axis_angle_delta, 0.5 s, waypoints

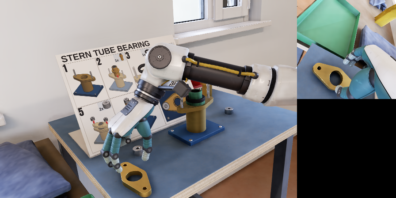R 506 -135 55, -1 0 -100, 77 63 0, 53, tips 16 17 125, 23 84 126, 6 85 125, -10 40 64, -21 39 58. Base. Camera 340 350 383, 22 -91 -34, -98 -20 -9

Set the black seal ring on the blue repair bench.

position: -4.4 -9.0 10.7; rotation: -0.01 0.01 -1.00 23.6; gripper: 7.0; thumb: 0.0 -1.3 0.0; index: 0.0 0.5 0.0; middle: 0.0 0.4 0.0; ring: 0.0 0.0 0.2; little: 0.0 0.0 0.2
base: 0.0 0.0 0.0
